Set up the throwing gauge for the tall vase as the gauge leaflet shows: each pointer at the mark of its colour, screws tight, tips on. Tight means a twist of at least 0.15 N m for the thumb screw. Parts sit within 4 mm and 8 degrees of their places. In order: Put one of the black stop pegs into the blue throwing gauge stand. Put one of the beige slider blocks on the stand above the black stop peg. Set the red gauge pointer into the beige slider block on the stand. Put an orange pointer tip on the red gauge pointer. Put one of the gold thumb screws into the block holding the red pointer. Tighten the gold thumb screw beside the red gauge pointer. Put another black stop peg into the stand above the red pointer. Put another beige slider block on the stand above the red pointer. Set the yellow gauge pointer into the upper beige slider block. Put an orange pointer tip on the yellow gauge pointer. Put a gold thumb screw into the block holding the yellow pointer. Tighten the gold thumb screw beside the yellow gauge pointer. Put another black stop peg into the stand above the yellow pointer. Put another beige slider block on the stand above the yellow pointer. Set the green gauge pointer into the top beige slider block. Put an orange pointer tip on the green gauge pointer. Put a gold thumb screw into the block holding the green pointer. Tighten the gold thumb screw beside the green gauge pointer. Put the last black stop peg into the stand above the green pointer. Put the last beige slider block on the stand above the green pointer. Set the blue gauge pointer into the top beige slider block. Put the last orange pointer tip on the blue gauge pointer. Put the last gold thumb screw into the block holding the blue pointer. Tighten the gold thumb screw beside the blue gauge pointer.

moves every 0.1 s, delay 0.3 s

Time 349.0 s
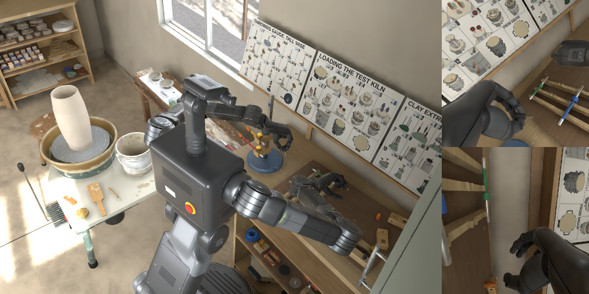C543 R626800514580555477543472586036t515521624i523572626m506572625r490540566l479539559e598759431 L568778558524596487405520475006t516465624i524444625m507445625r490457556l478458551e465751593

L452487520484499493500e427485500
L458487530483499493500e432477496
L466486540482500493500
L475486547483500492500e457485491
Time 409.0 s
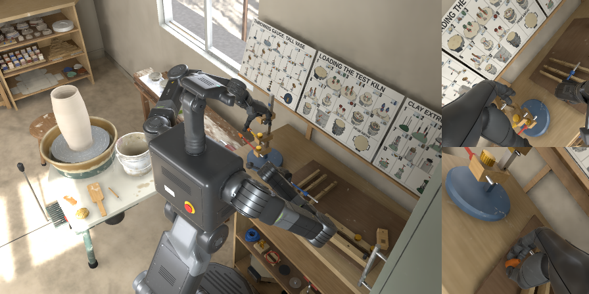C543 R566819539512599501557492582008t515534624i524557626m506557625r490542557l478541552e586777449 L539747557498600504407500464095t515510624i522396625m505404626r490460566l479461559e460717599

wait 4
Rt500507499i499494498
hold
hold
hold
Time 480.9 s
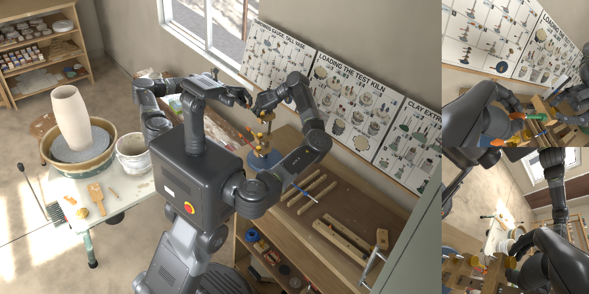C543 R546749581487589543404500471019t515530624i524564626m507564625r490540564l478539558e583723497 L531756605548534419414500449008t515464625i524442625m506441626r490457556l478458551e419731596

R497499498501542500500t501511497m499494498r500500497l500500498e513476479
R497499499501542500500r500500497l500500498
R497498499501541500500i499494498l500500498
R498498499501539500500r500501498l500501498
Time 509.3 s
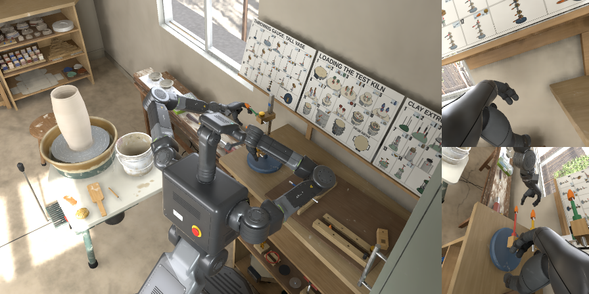C543 R538785554530595501484504599036t514521624i524572625m506572625r490540566l479539559e594766497 L534810651557582506442545432065t515493625i524413625m506413625r490460566l479461560e430747601

hold
L501497499500499499500
L503497500501499499500e501503501
L504497500501499499500e501507502
L504497501501499499500e499510502
L504497502501498499500e499510502
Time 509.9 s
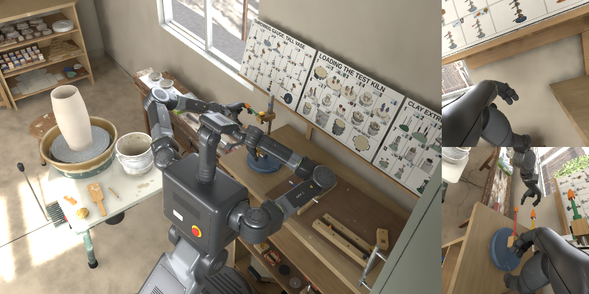C543 R538785554530595501484504599036t514521624i524572625m506572625r490540566l479539559e594766497 L534810651557582506443545431065t515493625i524413625m506413625r490460566l479461560e430747601

L504496503501498499500e499510502
L504496503501498498500e499511503
Re500501500 L503498504501497499500e499513502
L503498505501497499500e500513502
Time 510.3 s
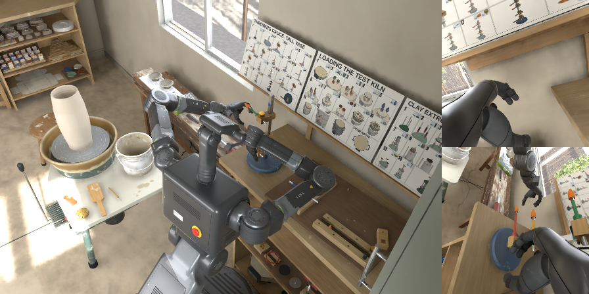C543 R538785554530595501484504599036t514521624i524572625m506572625r490540566l479539559e594766497 L536809652558581508445546431065t515493625i524413625m506413625r490460566l479461560e430750602

L501499505500497500500e497515501
R500500498 L499501505500496501500e497516501
L498501506499496501500e498515501
L497502505499498501500e496516500
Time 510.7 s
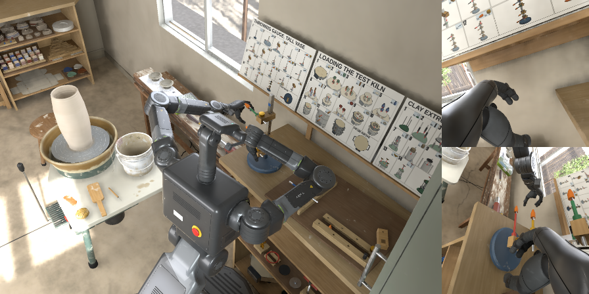C543 R538785554530595501484504599036t514521624i524572625m506572625r490540566l479539559e594766497 L538809655559580511448548429065t515493625i524413625m506413625r490460566l479461560e430754603

L495503504498498502500e496516500
L494503503497499503500e495517499
L494503501497500503500e495515499
L493503500497501502500e494514498
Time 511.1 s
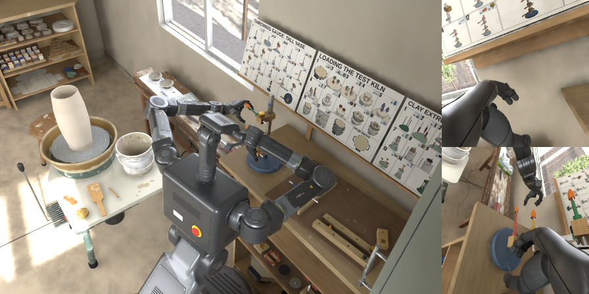C543 R538785554530595501484504599036t514521624i524572625m506572625r490540566l479539559e594766497 L537810658557581513451546426065t515493625i524413625m506413625r490460566l479461560e429760603

L493502499497502502500e494513498
L492500498497504501500e494512498
L493499497497505500500e493512497
L493497497497505499500e494511497
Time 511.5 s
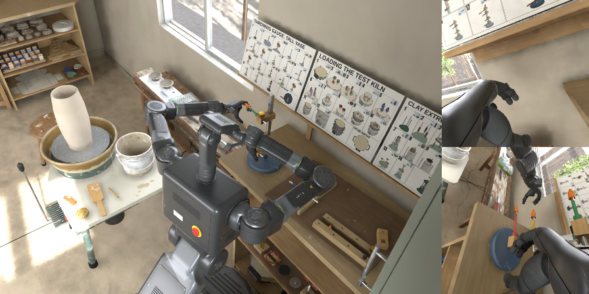C543 R538785554530595501484504599036t514521624i524572625m506572625r490540566l479539559e594766497 L535812659554583510450541424065t515493625i524413625m506413625r490460566l479461560e426767603

L493496496498505499500e494510497
L494495495498506499500e494509497
L495493495499506498500e494508497
L494491496500506497500e494507497
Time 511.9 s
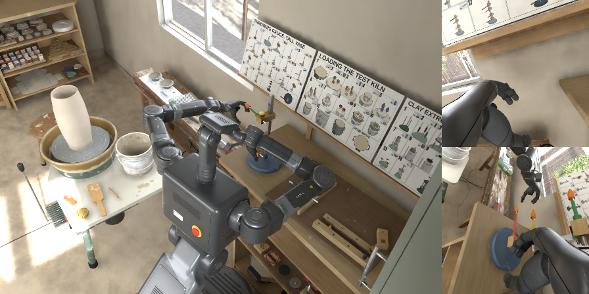C543 R538785554530595501484504599036t514521624i524572625m506572625r490540566l479539559e594766497 L531812658554584502445537425065t515493625i524413625m506413625r490460566l479461560e423771601

L494490497501505496500
L495491497501505496500
L497492497501504497500
L497492497501503497500
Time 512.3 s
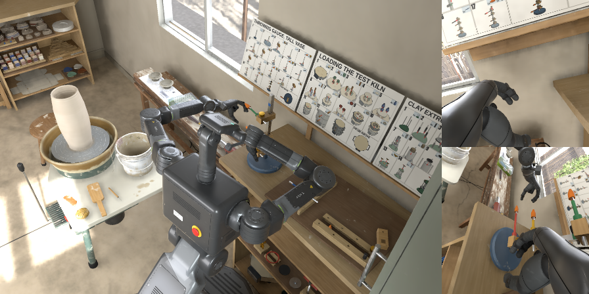C543 R538785554530595501484504599036t514521624i524572625m506572625r490540566l479539559e594766497 L529810657556583496440537429065t515493625i524413625m506413625r490460566l479461560e421775600

L498493498501502498500
L498495498500502499500
L499497498500501499500
hold
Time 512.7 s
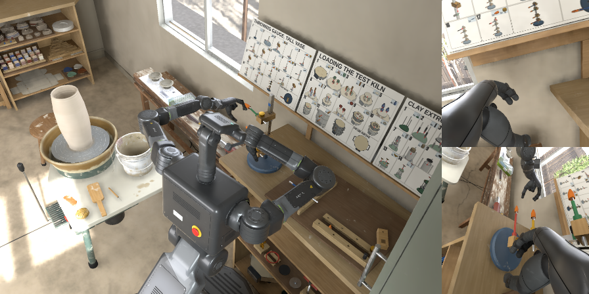C543 R538785554530595501484504599036t514521624i524572625m506572625r490540566l479539559e594766497 L527807656559580494438541433065t515493625i524413625m506413625r490460566l479461560e419776599

hold
hold
R512498497500504500500e509488489 L506490490500501503500t500498499i500504500m500504500
R526497495499508501500e513483481 L513480481500502506500t500492499i500510500m500509500
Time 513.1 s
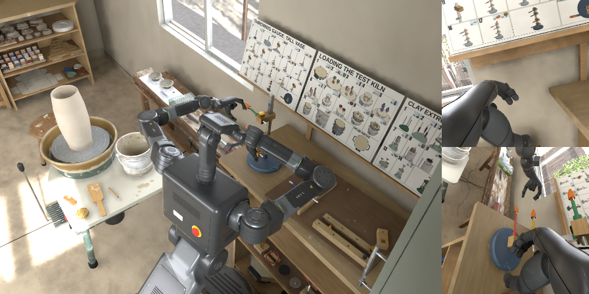C543 R538785554530595501484504599036t514521624i524572625m506572625r490540566l479539559e594766497 L527806656561579493438542434065t515493625i524413625m506413625r490460566l479461560e418776599

R539496492498513502500e519482472 L520469473501502509500t500489500i500512500m500512500
R546497490497515503500e519486469 L524465469501503511500t500488500i500512500m500512500
R550496489497517503500e517491469 L526461470501503511500t500490500i500511500m500511500
R550495488497517503500e514497472 L527460471500504511500t500492500i500505500m500505500
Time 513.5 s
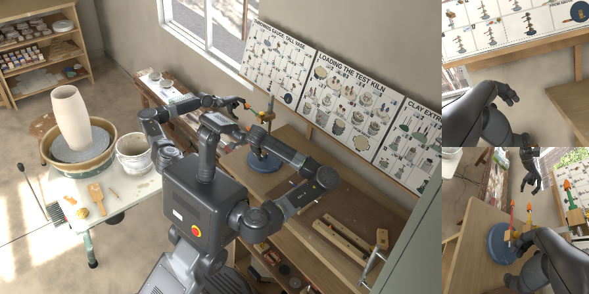C543 R545785553529596498492505600036t514521624i524572625m506572625r490540566l479539559e597763493 L530801652557582492434539435054t515488624i524420625m506419625r490460566l479461560e419774600

R548495487497517502500e512497473 L527460472500504511500t500498500i500504500m500504500
R548495485497518502500e511489470 L528460472501504512500t500497500
R546494481497518502500e510488469 L529459472502505511500
R545494478498518502500e509494470 L530461471502505511500t500493499i499504499m500504499r500500498l500500498
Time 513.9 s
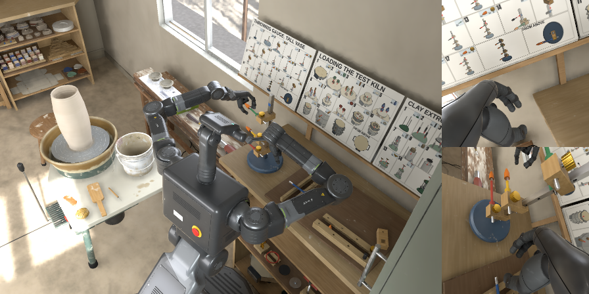C543 R562784549524596488512509599036t514521624i524572625m506572625r490540566l479539559e604759480 L538788641545589491427530438031t515477624i524431625m506431625r490460566l479461560e427767603

R543493475498518502500e508496470 L531462470503505511500t500499500i500501500m500501500r500501500l501500500
R541493473499518502500e506488466 L532463469504505511500i500499500m500499500
R539493470499518501500e504488467 L532464468505505510500r500500501l500500501
R537492469499518501500e503492468 L532466467506505510500
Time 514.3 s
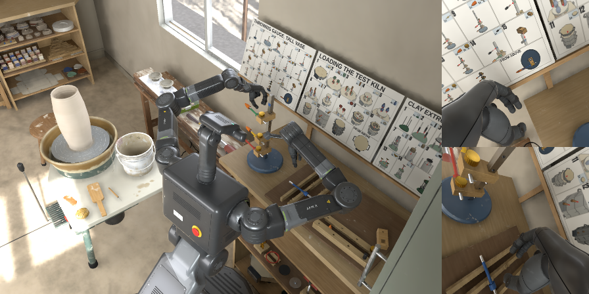C543 R583782540515597479539514591036t514521624i524572625m506572625r490540566l479539559e608756467 L551771628527596490419518444022t515472624i523435625m506434625r490460565l478461559e443757605

R537493471499517501500e501490470 L532468465507505510500
R537494475499516501500e500491474 L532472464507504510500
R533495481499514502500e500497483 L532474462508505510500
R526495487499511502500e500499490 L532476461509505509500
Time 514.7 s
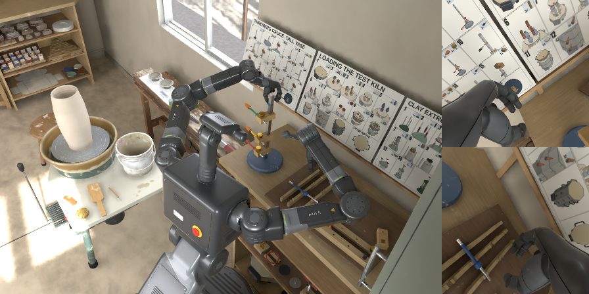C543 R599779528506596474561517578036t514521624i524572625m506572625r490540566l479539559e610752453 L564757616512599496413509452026t515473624i524433625m506432625r490460566l479461560e462744602

R515497493499506501500 L529480460509505508500
L526484461509505508500
L521487466508504506500
R498499500500500499500 L516491474507503505500
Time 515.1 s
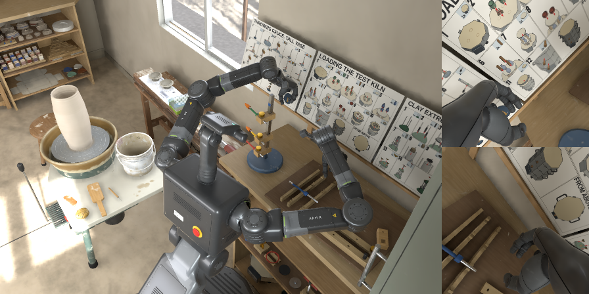C543 R612778521499596472573520565036t514521624i524572625m506572625r490540566l479539559e610750445 L577747600498600507409502458026t515474624i524433625m506432625r490460566l478461560e481732592

L508495486
L502498495
hold
hold
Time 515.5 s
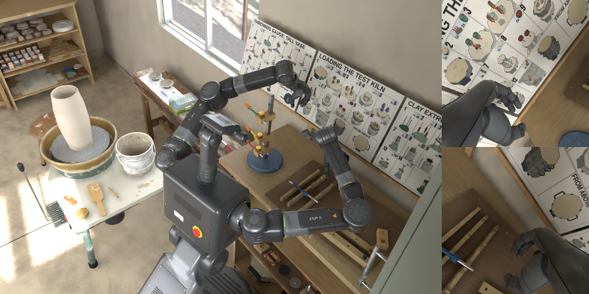C543 R612778520499596472574520565036t514521624i524572625m506572625r490540566l479539559e610750444 L584743589491598517407498463026t515474624i524433625m506432625r490460566l478461560e494726581

R498498500
hold
hold
R497498501 L497499501
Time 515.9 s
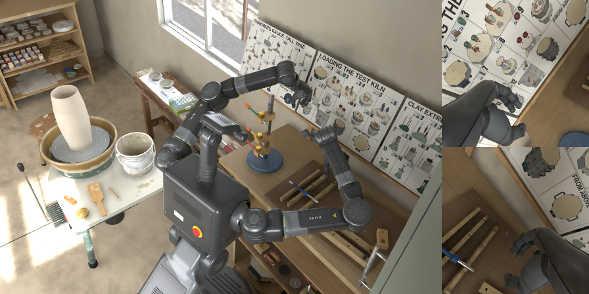C543 R612778520499596472574520565036t514521624i524572625m506572625r490540566l479539559e610750444 L585743588490598518407498463026t515474624i524433625m506432625r490460566l478461560e495726579

hold
hold
hold
hold
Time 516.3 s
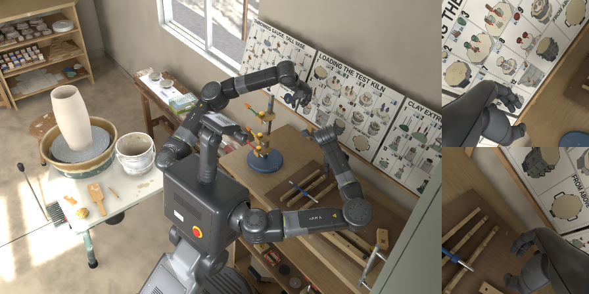C543 R612777520499596472574519565036t514521624i524572625m506572625r490540566l479539559e610750444 L585743588490598518407498463026t515474624i524433625m506432625r490460566l478461560e495726580

B499500497
B495500485
B489500468
B483500453
B479501442
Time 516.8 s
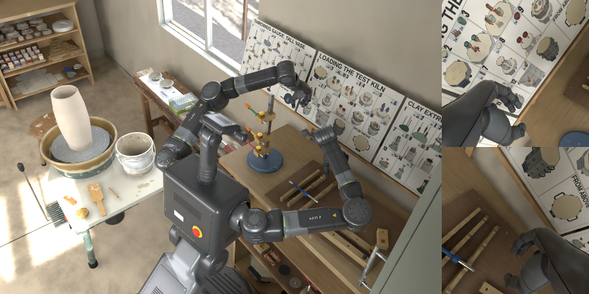C543 R612777520499596472574520564036t514521624i524572625m506572625r490540566l479539559e610750444 L585743587490598518407498463026t515474624i524433625m506432625r490460566l478461560e495726580

B478501436
B478501436
R500500503500500500500 B479501442
B483500453
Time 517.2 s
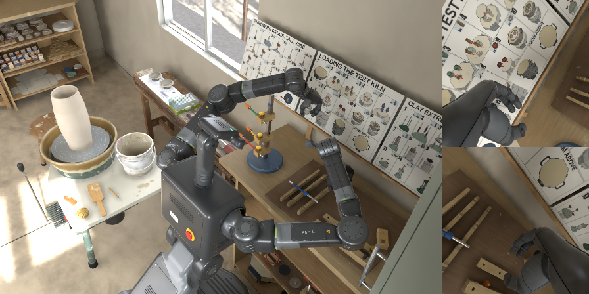C543 R611777498495596472582520554036t514521624i524572625m506572625r490540566l479539559e599750423 L594743568493598519403498476026t515474624i524433625m506432625r490460566l478461560e503725573

B488500465
B494500482
B497499490
B494498481
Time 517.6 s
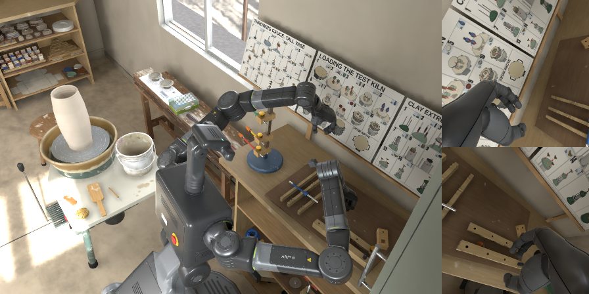C543 R607777471491596474589519540036t514521624i524572625m506572625r490540566l479539559e581750397 L601743543496598521400498492026t515474624i524433625m506432625r490460566l478461560e513726561

B489496464
B484494450
B480493441
B478493436
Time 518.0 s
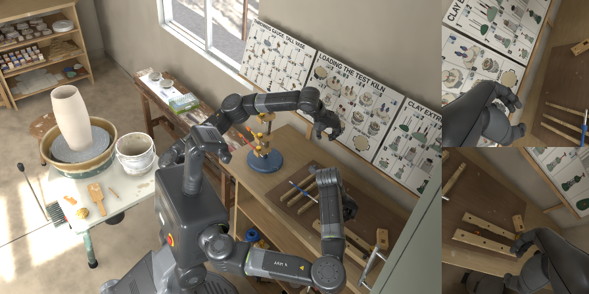C543 R605778462489596474592519535036t514521624i524572625m506572625r490540566l479539559e575750390 L603743535497598520400498498026t515474624i524433625m506432625r490460566l478461560e517726557

B478494436
B481494443
B485495455
B490497469
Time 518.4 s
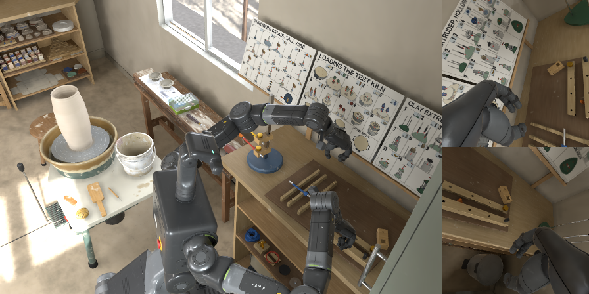C543 R594777430485596477597519517036t514521624i524572625m506572625r490540566l479539559e553750366 L606742501501598521401498517026t515474624i524433625m506432625r490460566l478461560e525725542

L500500502 B496499486
hold
hold
R499499501
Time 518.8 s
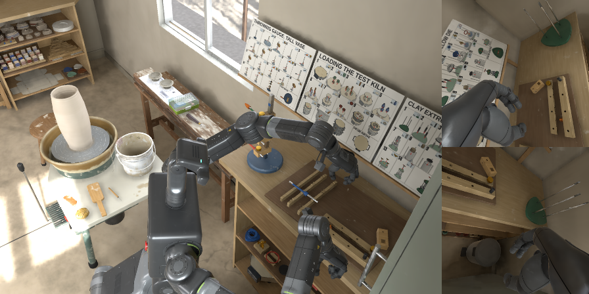C543 R582777408482596479598519503036t514521624i524572625m506572625r490540566l479539559e533750351 L604743477504598521405498530026t515474624i524433625m506432625r490460566l478461560e530726528

hold
hold
hold
hold
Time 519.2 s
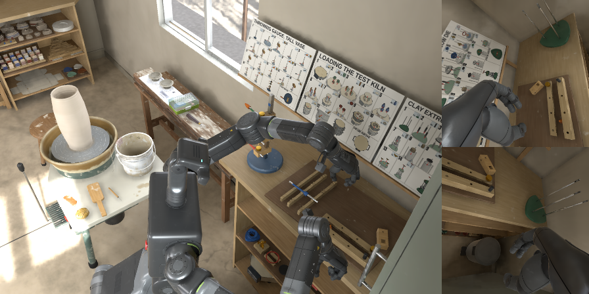C543 R583778408481596479598520503036t514521624i524572625m506572625r490540566l479539559e533750350 L605743477504598520405498531026t515474624i524433625m506432625r490460566l478461560e530726528

hold
L506508498500503499500
L514518493500505498500
L522529490501508497500
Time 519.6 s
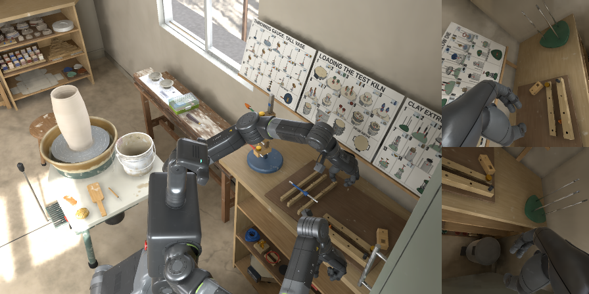C543 R582777408482596479598519503036t514521624i524572625m506572625r490540566l479539559e532750350 L604743477504598520405498531026t515474624i524433625m506432625r490460566l478461560e530726528

L526535489501510496500
L527539488501511496500
L526541487501510495500
R498498501 L524541485501510494500e510523491
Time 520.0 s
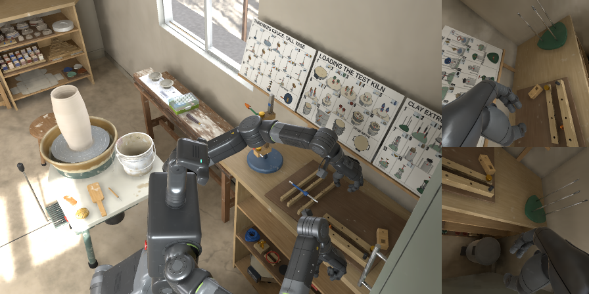C543 R582777408482596479598519503036t514521624i524572625m506572625r490540566l479539559e533750350 L608748475507598520406499535026t515474624i524433625m506432625r490460566l478461560e532730526

L522541482502510493500
L519539479503509493500
L517541475503508492500
L515539472503507492500
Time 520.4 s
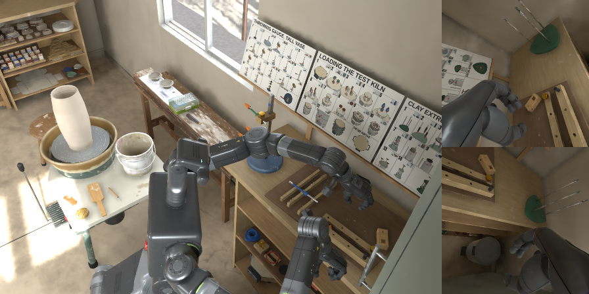C543 R582778408482596479598519503036t514521624i524572625m506572625r490540566l479539559e532750350 L620764469515597521413503549026t515474624i524433625m506432625r490460566l478461560e537741523

L513539470504507492500
L510537471504506491500
L507537475503506492500
L503533482502505493500
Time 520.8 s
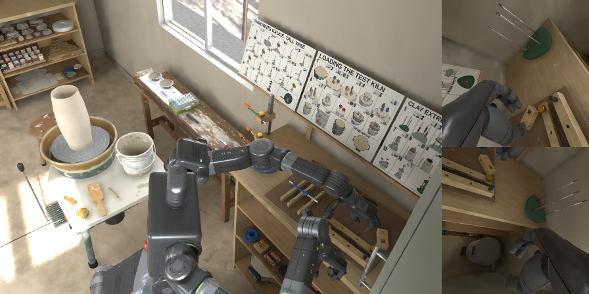C543 R582777408482596479598519503036t514521624i524572625m506572625r490540566l479539559e532750350 L629781459527594522420509559026t515474624i524433625m506432625r490460566l478461560e540750516

L501527490502504495500e501513493
L500514496501502497500
L499504499
hold
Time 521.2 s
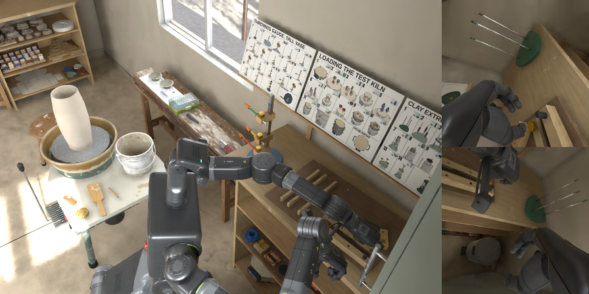C543 R582777408482596479598519503036t514521624i524572625m506572625r490540566l479539559e532750350 L634799447540589524428515568026t515474624i524433625m506432625r490460566l478461560e541760508

hold
hold
hold
hold
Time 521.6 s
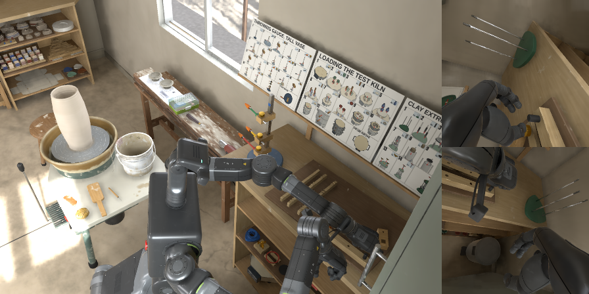C543 R582777408482596479598519503036t514521624i524572625m506572625r490540566l479539559e533750350 L634803446543587524429516569026t515474624i524433625m506432625r490460566l478461560e541761507

L499498502
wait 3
L498508501
L497517500
L497521500501500499500e500519499
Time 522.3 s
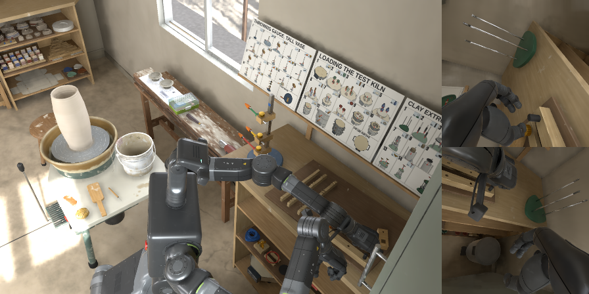C543 R582777408482596479598519503036t514521624i524572625m506572625r490540566l479539559e533750350 L634803446543587524429516569026t515474624i524433625m506432625r490460566l478461560e541761507

L498518501t500497500i500502500m500502500
L498511501501500499500t500495500i500504500m500504500
Lt500495500i500504500m500504500
L498499501500500500500t500496500i500504500m500505500
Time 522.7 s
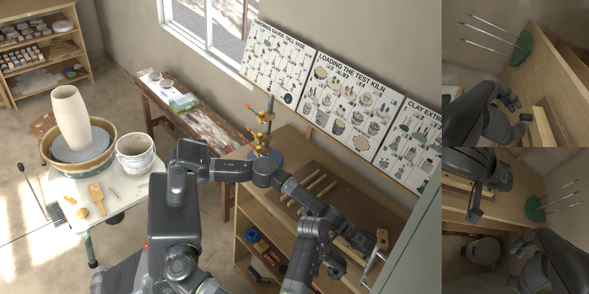C543 R582777408482596479598519503036t514521624i524572625m506572625r490540566l479539559e532750350 L634808446543587524429516569026t515474624i524433625m506432625r490460566l478461560e541765508

L499498501t500496500i500504500m500505500
L499498501499500500500t500496500i500504500m500505500
Lt500496500i500505500m500505500
L499499501499500501500t500498500i500505500m500505500
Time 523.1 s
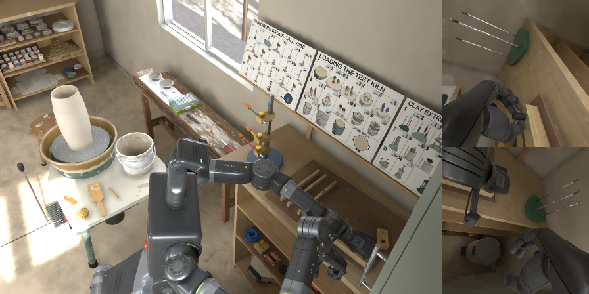C543 R582777408482596479598519503036t514521624i524572625m506572625r490540566l479539559e532750350 L634812446544586525429516569017t515469624i524437625m506436625r490460566l478461560e541767508

L499498501t500501500i500505500m500499500
L498495501t500493498i499502499m500502498r500500499
L498491501t501486495i499503498m499505497r500500497l501500497
L499483502
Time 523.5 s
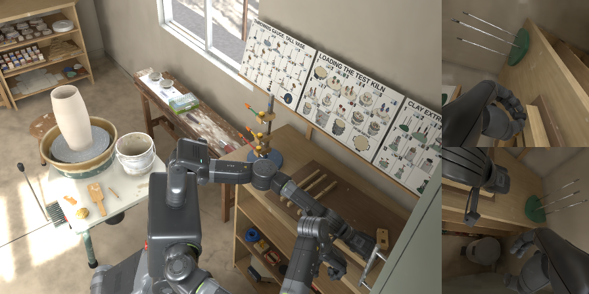C543 R582777408482596479598519503036t514521624i524572625m506572625r490540566l479539559e532750350 L634811446543587524429516569009t515466625i524442626m506442626r490460566l478461560e541767508

L499478501t502488496i499505498r500500497
L499473501m500506498r500500497l501500497
L498473501t501490497r500500497
L498482501r500500497l500500498
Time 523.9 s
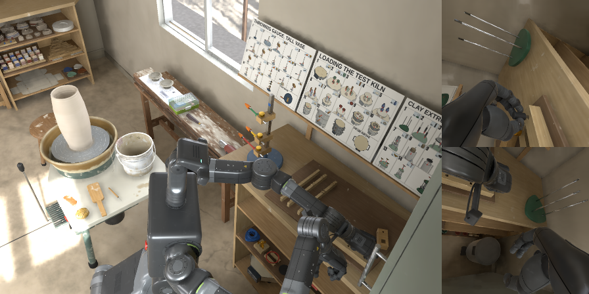C543 R582778408482596479598519503036t514521624i524572625m506572625r490540566l479539559e532750350 L634808446542587524429516569007t515464624i524442625m506442625r490460564l479461557e541766508

Lr500500497l500500498
L499498501
Lr500499498l500499498
hold
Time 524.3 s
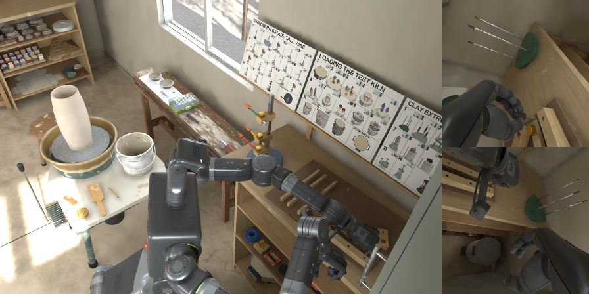C543 R582777408482596479598519503036t514521624i524572625m506572625r490540566l479539559e532750350 L634799446543587524429516569007t515464624i524442625m506442625r490460561l479461555e541761508

L495495505497499503500
L490489512493497508500r499499499l500499499
L486484519490495512500
L484482521488494513500t501488497i499506498r500499499l500499499
L484482521487494514500r500498499
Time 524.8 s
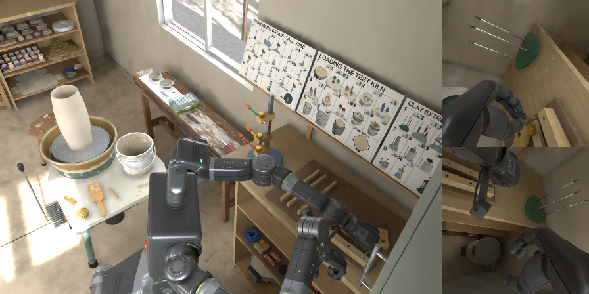C543 R582778408482596479598519503036t514521624i524572625m506572625r490540566l479539559e532750350 L633799446541588523429515568007t515464624i524442625m506443625r490459557l479460552e541761508

L484481521487494514500t501487495i498507497m500507497
L484482521487494513500t501485494i498508497e497493523
L484482521487493512500t501487495i498507498
L484483521487493512500t501485495
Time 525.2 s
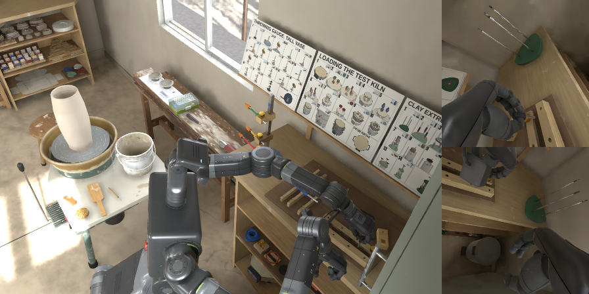C543 R582777408482596479598519503036t514521624i524572625m506572625r490540566l479539559e532750350 L628793452526596513422513561006t515464624i524443625m506442625r490458556l478459551e541759518

L484483521486493512500t501487496
L484484521486493511500t500489496i499506497m500506497
L484484521485493511500
L484485521485493510500i499505498
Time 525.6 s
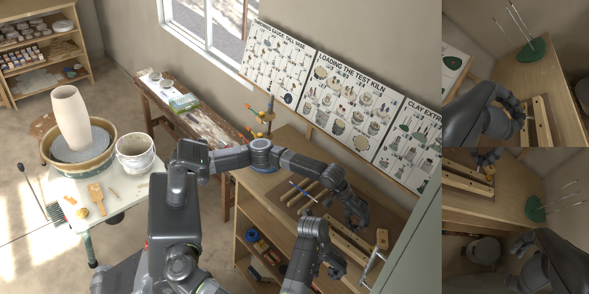C543 R582777408482596479598519503036t514521624i524572625m506572625r490540566l479539559e533750350 L620786461505600494414508551006t515463624i523443625m506443625r490457556l478459551e540757528

L484485521485492510500m499505498
L484485521485492509500
L484485520485493508500
L487489515489495506500t501489497m500505498
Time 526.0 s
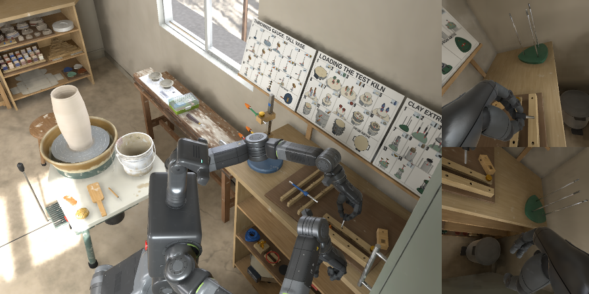C543 R582777408482596479598519503036t514521624i524572625m506572625r490540566l479539559e532750350 L615780468493597476409504542006t515464624i523443625m507443625r490457556l478459551e537759539

L493493508494497504500
hold
hold
hold
